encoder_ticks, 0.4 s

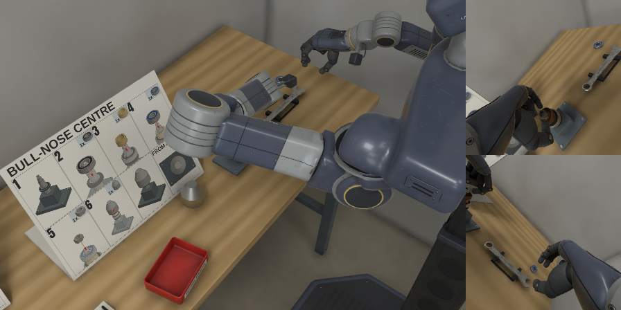R joints 89 52 -90 134 33 -69 26, 429 -238 152, 28 -3 -96, 95 17 27, 33, tips 15 23 125, 24 71 126, 6 70 125, -10 40 66, -21 40 59. L joints 29 107 -114 110 58 -49 81, 474 53 118, 0 1 -100, -95 31 1, 16, tips 17 -25 107, 17 -69 108, 7 -44 74, -10 -41 65, -22 -40 58. Torso joints 630. Base. Camera -100 815 1077, 41 -53 -75, -79 -61 0
3056,2645,1022,3571,2429,1259,2349,33,15,23,125,24,71,126,6,70,125,-10,40,66,-21,40,59,2375,3270,756,3299,2707,1491,2972,16,17,-25,107,17,-69,108,7,-44,74,-10,-41,65,-22,-40,58,630,0,0,2048

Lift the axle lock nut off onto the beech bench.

3055,2645,1024,3571,2429,1258,2350,33,15,23,125,24,71,126,6,70,125,-10,40,66,-22,40,59,2469,3233,782,3232,2989,1689,2348,16,17,-25,107,17,-69,108,7,-43,73,-10,-41,65,-22,-40,58,630,0,0,2048
